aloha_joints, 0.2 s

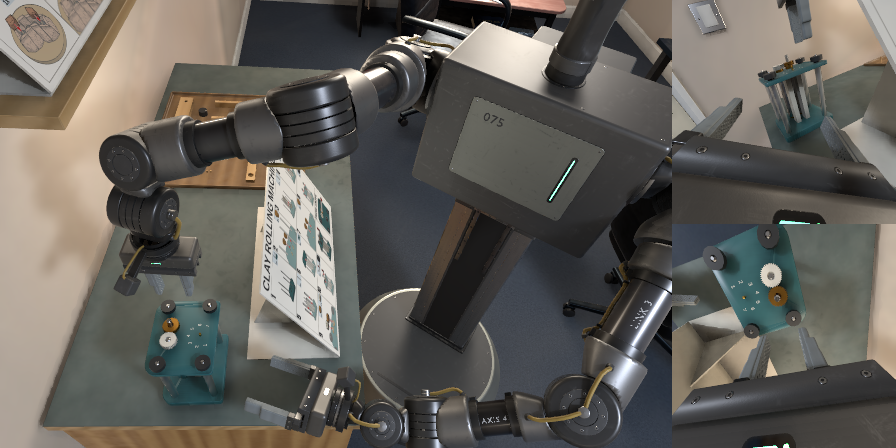R joints 111 -10 119 82 67 23 -14, 587 -393 215, 1 0 -100, 54 -84 0, 41. L joints 57 4 -99 61 19 18 -144, 600 -182 121, 29 -96 1, -83 -25 -50, 110. Torso joints 780. Base. Camera 808 41 920, -56 -31 -77, -56 83 7
[1.001, 0.074, -1.728, 1.072, 0.329, 0.307, -2.514, 1.00, 1.932, -0.175, 2.085, 1.438, 1.174, 0.402, -0.250, 0.37, 0.780, 0.000, 0.000, 0.000]

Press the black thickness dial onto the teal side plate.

[1.001, 0.076, -1.728, 1.075, 0.330, 0.305, -2.515, 1.00, 1.943, -0.180, 2.041, 1.602, 1.154, 0.352, -0.234, 0.37, 0.780, 0.000, 0.000, 0.000]
